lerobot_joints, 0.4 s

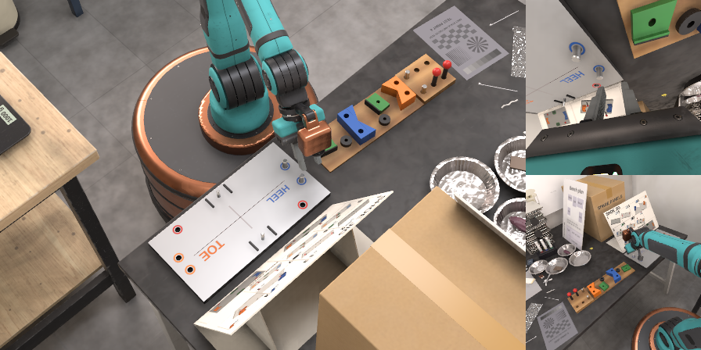R joints 35 -23 132 1 38 -3, 443 -263 78, 45 -30 -84, 55 84 0, 28. Camera 861 -1051 1528, -29 42 -86, 85 52 -4
{"j1.pos": 35.0, "j2.pos": -23.0, "j3.pos": 132.3, "j4.pos": 1.4, "j5.pos": 37.8, "j6.pos": -2.8, "grip.pos": 26}

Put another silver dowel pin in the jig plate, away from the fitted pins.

{"j1.pos": 23.6, "j2.pos": -25.5, "j3.pos": 130.8, "j4.pos": 7.3, "j5.pos": 42.1, "j6.pos": -13.0, "grip.pos": 26}
